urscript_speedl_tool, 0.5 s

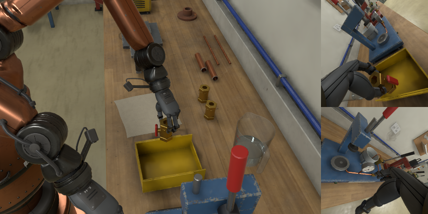R -95 550 259, 0 100 0, 80 0 -59, 81, tips 13 -10 103, 18 89 104, 3 90 105, -11 90 102. L 22 662 620, -1 100 0, -58 0 81, 35, tips 13 -14 104, 20 -62 105, 6 -63 105, -9 -36 47. Camera 827, 1 69 73, 100 -1 0

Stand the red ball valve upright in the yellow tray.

speedl(in_tool([0.000, 0.000, 0.000, 0.00, 0.00, 0.00]), a=5) # right
rq_move(0) # right
set_thumb([0.000, 0.000, 0.000]) # right
set_index([0.000, 0.000, 0.000]) # right
set_middle([0.000, 0.000, 0.000]) # right
set_ring([0.000, 0.000, 0.000]) # right
speedl(in_tool([0.034, -0.073, 0.153, 0.00, 0.00, 0.00]), a=5) # left
rq_move(189) # left
set_thumb([0.000, 0.000, 0.000]) # left
set_index([0.000, 0.000, 0.000]) # left
set_middle([0.000, 0.000, 0.000]) # left
set_ring([0.000, 0.000, 0.000]) # left
